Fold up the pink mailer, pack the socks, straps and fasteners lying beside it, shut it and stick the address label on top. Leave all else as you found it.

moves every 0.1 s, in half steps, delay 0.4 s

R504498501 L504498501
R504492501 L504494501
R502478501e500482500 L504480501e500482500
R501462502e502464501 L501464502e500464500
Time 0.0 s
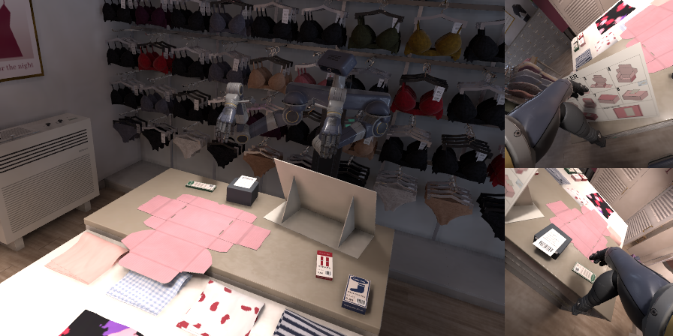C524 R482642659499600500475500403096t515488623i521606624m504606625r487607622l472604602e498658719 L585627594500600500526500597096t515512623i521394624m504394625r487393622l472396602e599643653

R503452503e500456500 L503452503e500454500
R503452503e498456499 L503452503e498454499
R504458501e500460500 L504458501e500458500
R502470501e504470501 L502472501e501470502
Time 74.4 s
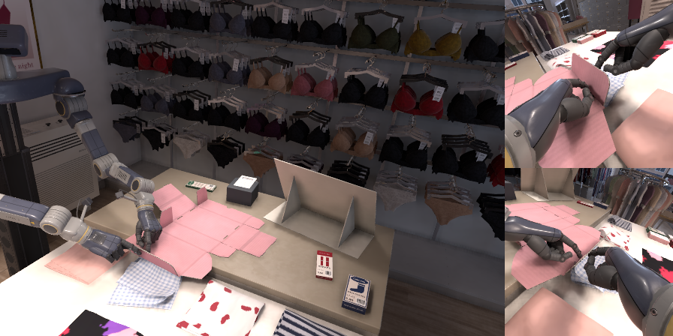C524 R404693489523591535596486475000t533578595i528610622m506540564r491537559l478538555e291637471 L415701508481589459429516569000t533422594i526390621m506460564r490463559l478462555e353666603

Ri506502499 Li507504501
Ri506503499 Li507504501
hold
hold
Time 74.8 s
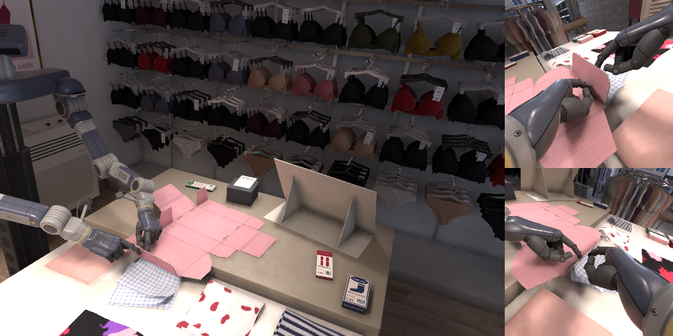C524 R404693489523591535596486475000t533578595i528609621m506540564r491537559l478538555e291637471 L415701508481589459429516569000t533422594i528390621m506460564r490463559l478462555e353666603

Ri507504498
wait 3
Ri507504498 Li506505501
hold
hold
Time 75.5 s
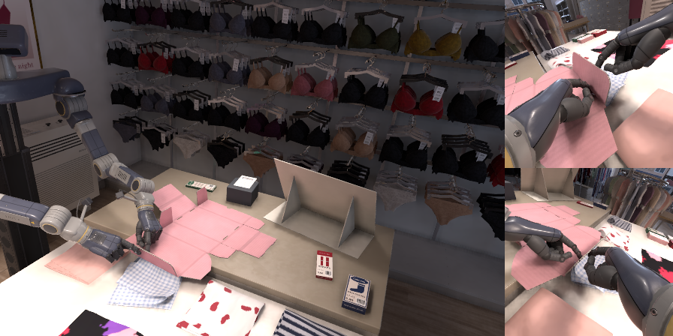C524 R404693489523591535596486475000t533578595i529609622m506540564r491537559l478538555e291637471 L415701508481589459429516569000t533422594i529390621m506460564r490463559l478462555e353666603

Ri506505498
hold
hold
hold
hold
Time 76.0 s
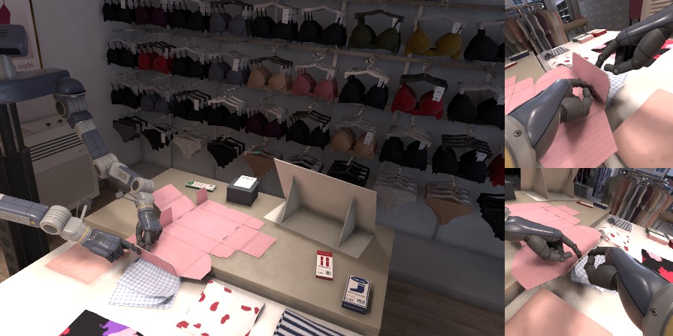C524 R404693489523591535596486475000t533578595i529609622m506540564r491537559l478538555e291637471 L416701508481589459429516568000t533422594i529390621m506460564r490463559l478462555e353666603

Ri506505497
hold
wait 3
Ri506505498 L487502494503506509500
L487500494504508516500
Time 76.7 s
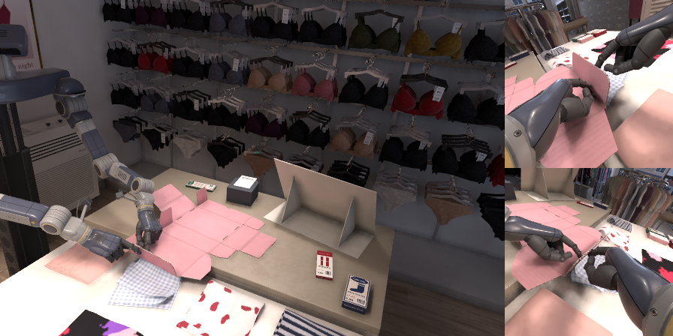C524 R404693489523591535596486475000t533578595i529609621m506540564r491537559l478538555e291637471 L416701508481589459429516568000t533422594i529390621m506460564r490463559l478462555e353666603

R505498516498496501500 L489498495504510520500
R508496523496498501500i505504498e520484502 L490496497504508520500
R509496526494500500500 L490496497502508520500
R509496526493500502500 L490496497502508520500
R509496524493498502500 L490496497502508520500i504504501
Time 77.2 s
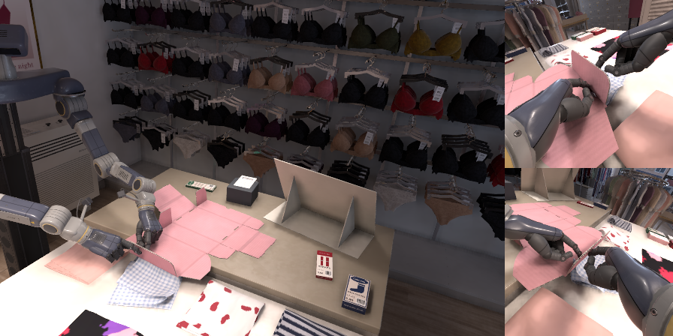C524 R404693489523591535596486475000t533578595i529611621m506540564r491537559l478538555e291637471 L415701508475588459429512569000t533422594i530391621m506460564r490463559l478462555e354664602

R510496522491498502500 L492496498503508518500
R509498524491498502500 L490496497503506511500
R511500526491498503500i505504498 Li504502501
R510502528491498503500i505504498
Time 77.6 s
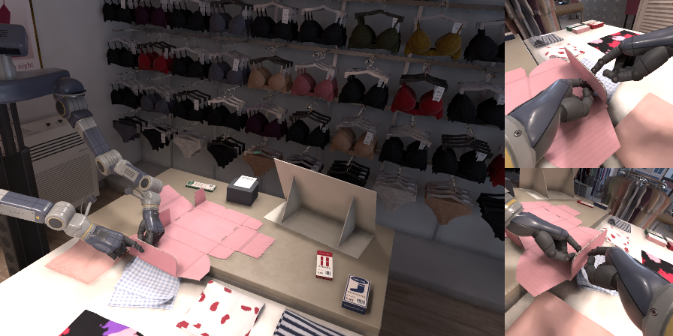C524 R406693492522592531596486474000t533578595i529611621m506540564r491537559l478538555e294632471 L415700508462584461429501570000t533422594i530391621m506460564r490463559l478462555e359659599

R508502530493496502500e526488510 L489500497i504502500
R505502525495496503500 L489500497499506502500
Ri508504498
hold
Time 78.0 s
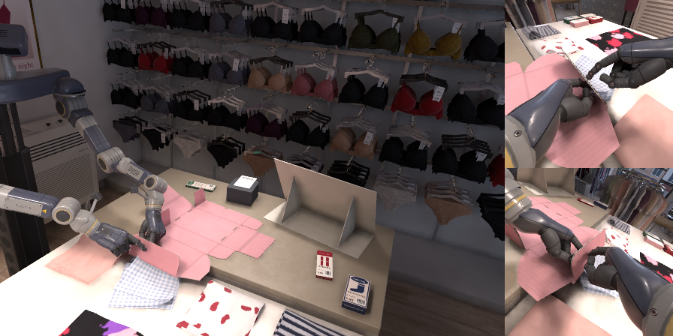C524 R407693494521594525595486474000t533578595i528610621m506540564r491537559l478538555e297629471 L415699508455581462430494571000t533422594i529391622m506460564r490463559l478462555e361655597

Ri509503498
hold
Ri510503498
hold
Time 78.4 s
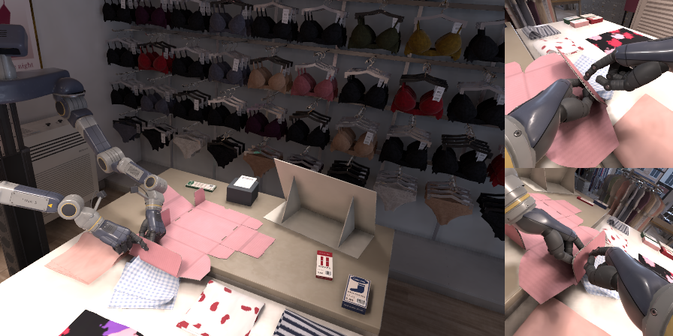C524 R408693496521596521595486473000t533578595i526610621m506540564r491537559l478538555e300627472 L415699509455581462430494571000t533422594i528390621m506460564r490463559l478462555e361656598

Ri511502498
R500502515
R494502505 Li505504501
R488500492i510501499
R484500483500494500500i508501499 Li505504502
R482500478i506501499
R482498471i505501500 Li503501501
R480496469i502501500 L494494500
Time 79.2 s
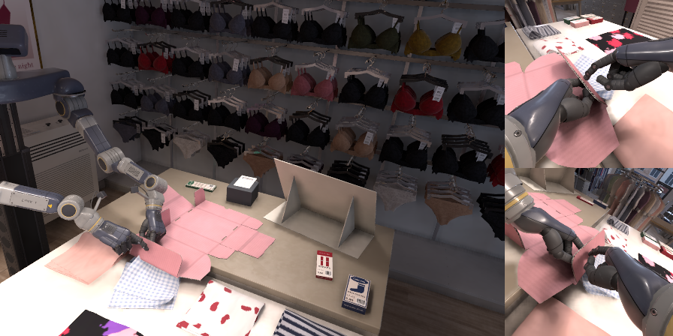C524 R408693495520596521595486473000t533578595i530611620m506540564r491537559l478538555e299627472 L415699509455581462430495571000t533422594i528390621m506460564r490463559l478462555e361656598

R478496464i500500501e478500491 L502480509
R472496460i498500500e478498489 L509462519
R465486458i496498501 L512444529i497498499
R458474460i494499501 L512432537i496498499
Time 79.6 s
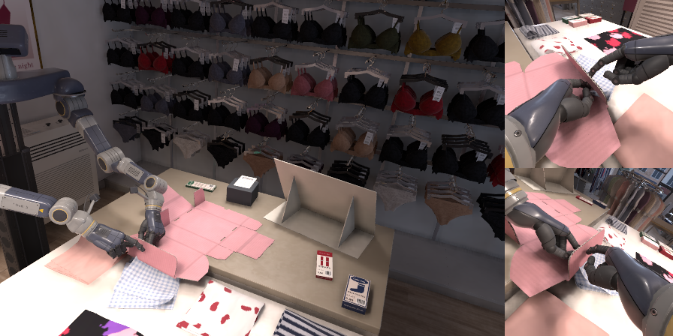C524 R405693489520595522596485475000t533578595i537612620m506540564r491537559l478538555e295628470 L414699508454581463431494572000t533422594i531392623m506460564r490463559l478462555e361655597

R449456468i493499501 L509418545
R444442479498498501500 L509410553502500499500i498499499
R439428488496498501500e444452479 L514420558509494490500
R439422494496500501500 L517440562518490482500
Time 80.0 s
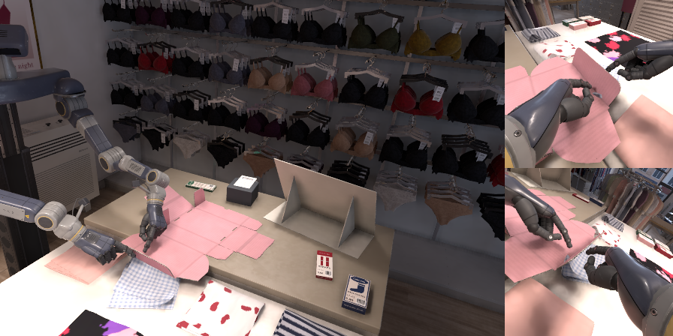C524 R399691480520595522596486475000t533578595i536611621m506540564r491537559l478538555e288628467 L416692511454581463432494573000t533422594i532392623m506460564r490463559l478462555e362655599

R446432498498500501500 L519466562528484475500
R460450500499498502500 L522486557535480467500
R479474502499498502500 L525496554538480465500
R493492502 L525496554536480465500e509500517
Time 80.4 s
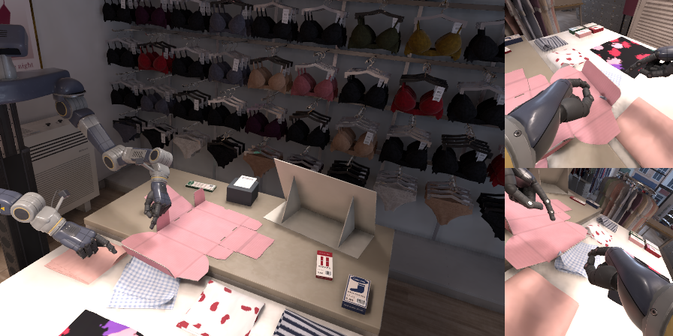C524 R387679474520596520596485476000t533578595i529610622m506540564r491537559l478538555e276621462 L419674522458583465430494571000t533422594i529391621m506460564r490463559l478462555e365656605

L523494549532482470500
L517494541524486476500
L509494524515494486500
L502498509
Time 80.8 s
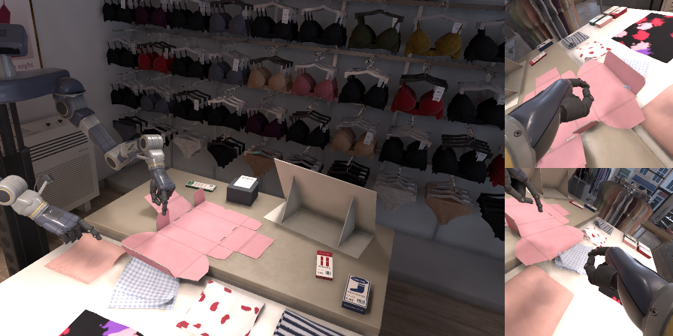C524 R379669474519596519596485477000t533578595i529610622m506540564r491537559l478538555e267615460 L425670535481597482419495559000t533422594i528390621m506460564r490463559l478462555e365657609

hold
hold
hold
hold
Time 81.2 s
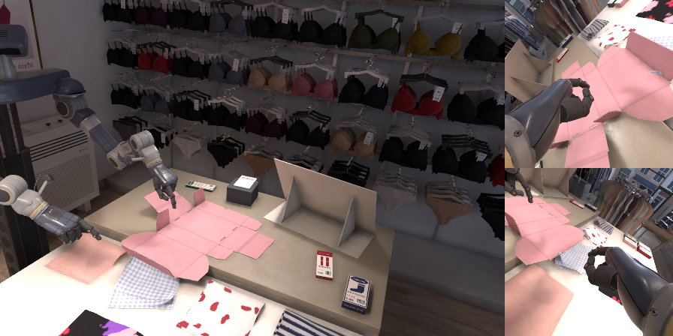C524 R379669474519596519596486477000t533578595i529610622m506540564r491537559l478538555e267615460 L429669544499600499413500550000t533422594i528390621m506460564r490463559l478462555e366657612

Lt499507509i499500501m500501505
Lt497526523i498503502m499499525r500499501
Lt491562532i496504503m499474553r500499503l500500501
R499498502 Lt486569522i496503502m501441553r500498506l501500502
Lt487556506m501444532l501499504
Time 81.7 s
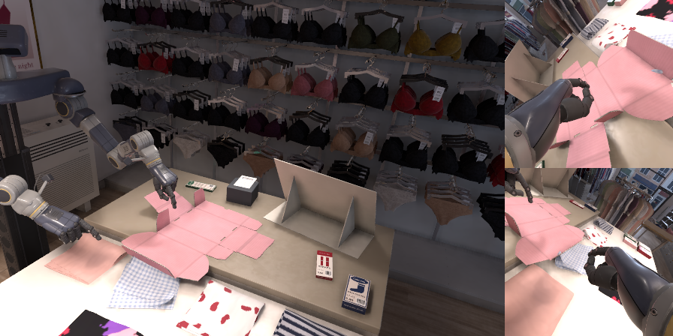C524 R379669474519596519596486477000t533578595i529610622m506540564r491537559l478538555e267615460 L429669544500600500414500550000t533422594i528390621m506460564r490463559l478462555e366657612

Lt491530498m501465508
Lt495518496m501483500r500500502
Lt498511497m500489499r500499502
Lt499506498l500499501
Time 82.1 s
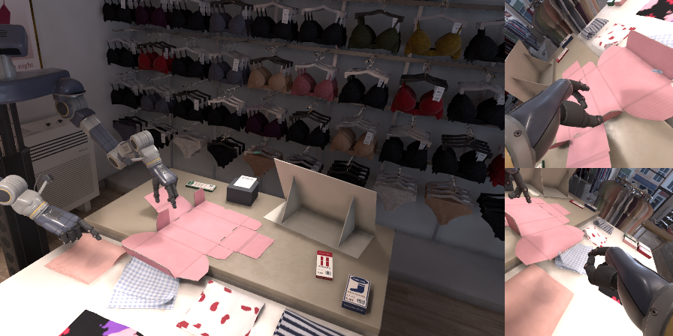C524 R379669474519596519596486477000t533578595i529610622m506540564r491537559l478538555e267615460 L429669544500600500414500550064t522486628i524393624m505422624r490461563l478462556e366657612

Lm500498500
L497504503t500491501i500509501m500506500
L496514501
L496522501t500486501i500513501m500512500
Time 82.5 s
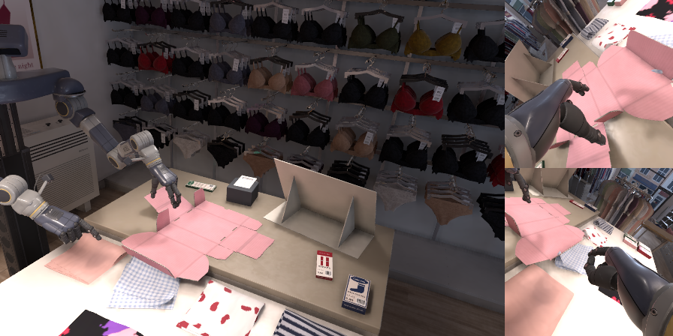C524 R379669474519596519596486477000t533578595i529610622m506540564r491537559l478538555e267615460 L429669544500600500414500550096t515511623i524394624m506395625r490460566l479461559e366657612

L496528501t499487500i500513500m500513500
L495532503t499488500i500513500m500513500
L493536502498502499500t500487500i500512500m500512500
L491538502t500486500i500512500m500512500
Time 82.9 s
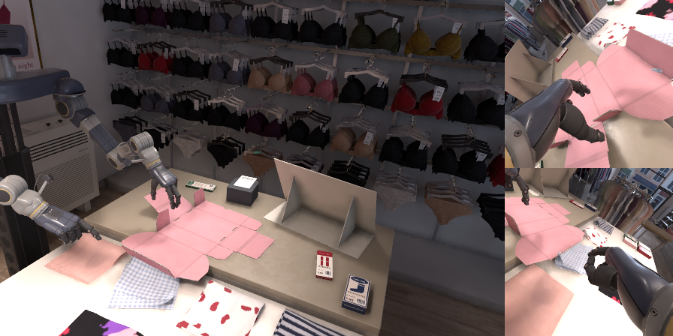C524 R379669474519596519596486477000t533578595i529610622m506540564r491537559l478538555e267615460 L429672544500600500414500550087t516503624i524403625m506400625r490460566l478461560e366658612

L494536500i500511500m500512500
L496534501t500498500i500505500m500510500
L498534501t500498500i500503500m500505500
L499528502t500499500m501500500
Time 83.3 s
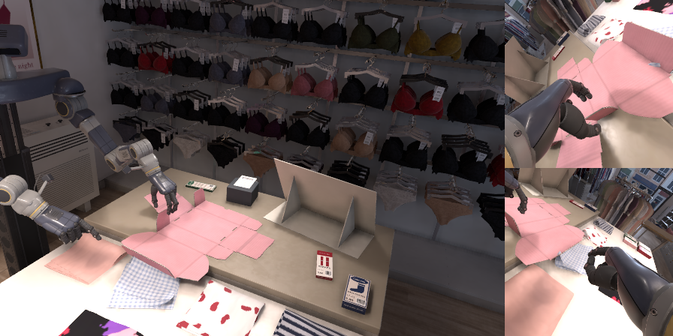C524 R379669474519596519596486477000t533578595i529610622m506540564r491537559l478538555e267615460 L428679543500600500414500551054t515487624i524419625m506416625r490460566l478461560e363661613

L499514502t501492498i500505499m500502499r500500498l501500499
Lt500499500i500501500m500501500r500500499l501500500
Lt500495499i500503499m500504499r500500499l500500499
Lt500498501i500503501m500504501r500500501l500500501
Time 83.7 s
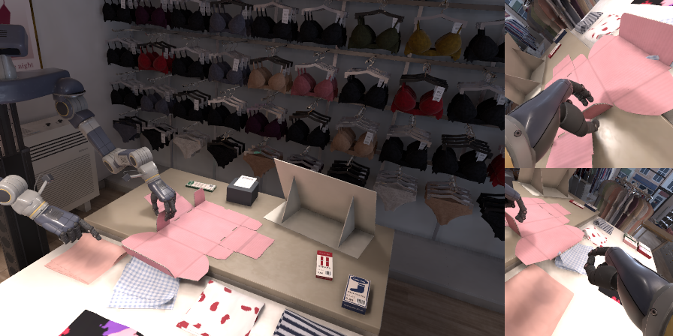C524 R379669474519596519596486477000t533578595i529610622m506540564r491537559l478538555e267615460 L427687543500600500414500551038t515480625i523427625m506427625r490460566l478461560e360664614

L499500504
Lt500498501i500503501m500504501
Lt500496500i500506500m500505500
Lt500495500i500507500m500506500
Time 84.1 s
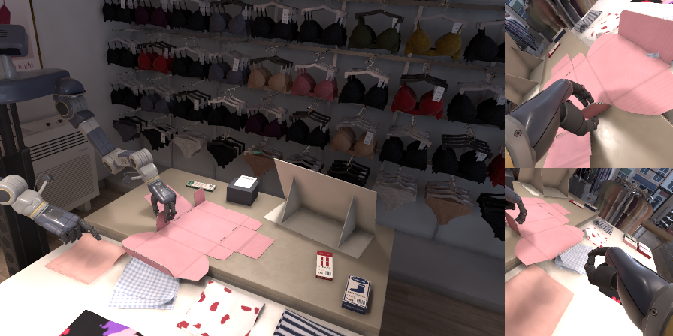C524 R379669474519596519596486477000t533578595i529610622m506540564r491537559l478538555e267615460 L427688543500600500414500551030t515475624i523431625m506430624r490460565l479461559e359665614

Lt500495500i500507500m500506500
Lt500496500i500507500m500506500
Lt500495500i500507500m500506500
Lt500495500i500507500m500506500
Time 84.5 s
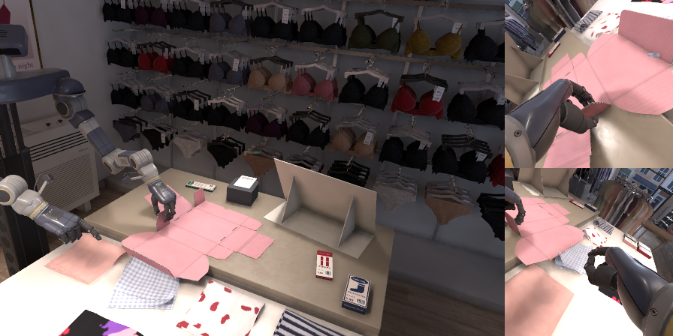C524 R379669474519596519596486477000t533578595i529610622m506540564r491537559l478538555e267615460 L427688543500600500414500551021t515472625i524436626m506435626r490460566l479461560e359665614

Lt500495500i500506499m500506500
Lt500495500m500506500
Lt500497499i499504499m500502499
Lt501486495i498508497m499505496r500500498l500500498
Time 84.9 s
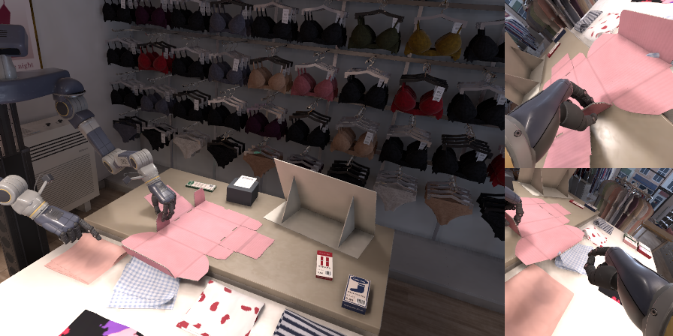C524 R379669474519596519596486477000t533578595i529610622m506540564r491537559l478538555e267615460 L427688543500600500414500551007t515466625i524445626m506443626r490460566l479461560e359665614

Lt502476489i496514494m499510493r500500497
Lt503471486i496516493m499512493r500500497l501500497
Lr500500497
Li498517492r500500497l501499497
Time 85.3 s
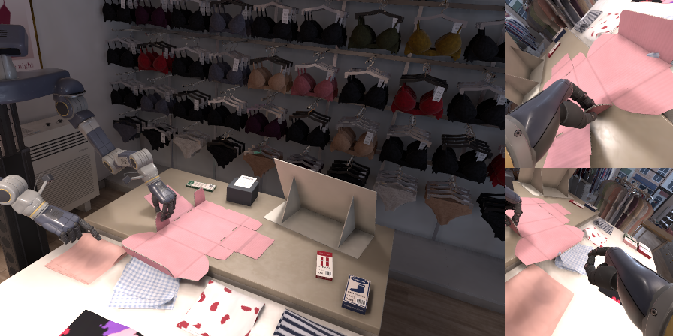C524 R379669474519596519596486477000t533578595i529610622m506540564r491537559l478538555e267615460 L427688543500600500414500551001t515464625i524448626m506448626r490460566l479461560e359665614

Lr500500497
Lr500500497l500500498
Li498516493m497511494r500500497l500500498
L500498506
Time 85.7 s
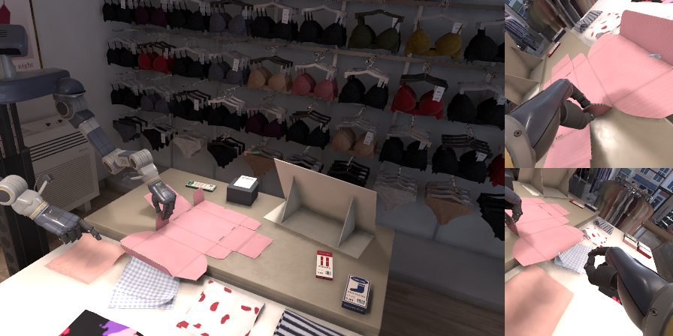C524 R379669474519596519596486477000t533578595i529610622m506540564r491537559l478538555e267615460 L427688543500600500414500551000t515462624i518450625m507450624r490460562l479461557e359665614

L505498518i497515493r500499498l500499498
L508498528500498500500
L510498528
L509498524500498500500t502472487i495514494r499499499l500499499
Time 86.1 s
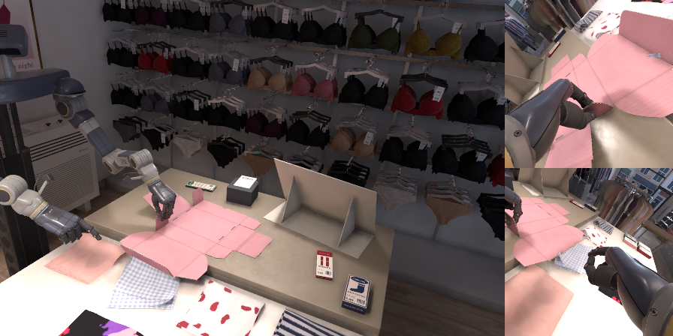C524 R379669474519596519596486477000t533578595i529610622m506540564r491537559l478538555e267615460 L427688543500600500414500551000t516461624i523449626m506449624r490460559l479460554e359665614

hold
L499498504
Li492512494r500499499
hold
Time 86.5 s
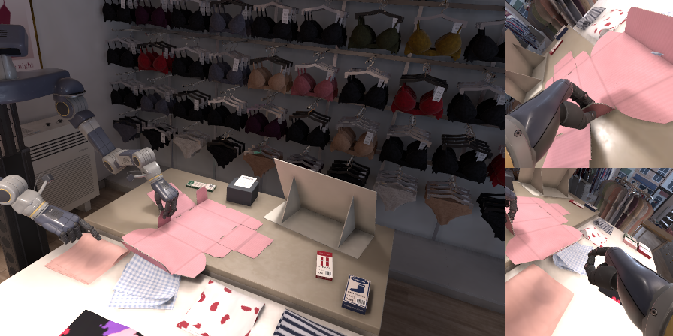C524 R379669474519596519596486477000t533578595i529610622m506540564r491537559l478538555e267615460 L430688548500600500413500550000t516461624i526450625m505449625r490459557l478459552e359665616

L499498502
Li498516493
hold
hold
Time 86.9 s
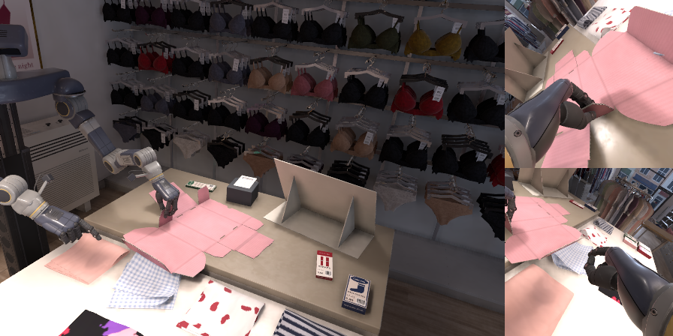C524 R379669474519596519596486477000t533578595i529610622m506540564r491537559l478538555e267615460 L430688549500600500413500550000t514461624i523450626m505448625r490458556l478458551e359666617

Li495515493
L496494505498500501500
L493480515495498503500
L488474526495494503500
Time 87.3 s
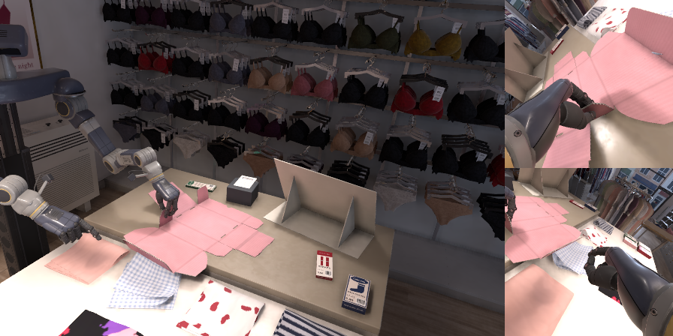C524 R379669474519596519596486477000t533578595i529610622m506540564r491537559l478538555e267615460 L430688549500600500413500550000t515461624i525450626m505448625r490458556l478458551e359666617

L476482530497494503500
L468492530499494502500
L465496527500494500500
L470498522500496500500
L483500514
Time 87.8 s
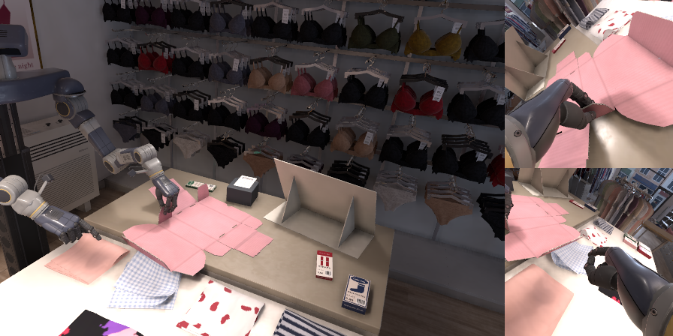C524 R379669474519596519596486477000t533578595i529610622m506540564r491537559l478538555e267615460 L429685552499600497412500548000t515461624i525450625m505448625r490458556l478458551e358666618

L494500505499498502500
hold
hold
hold
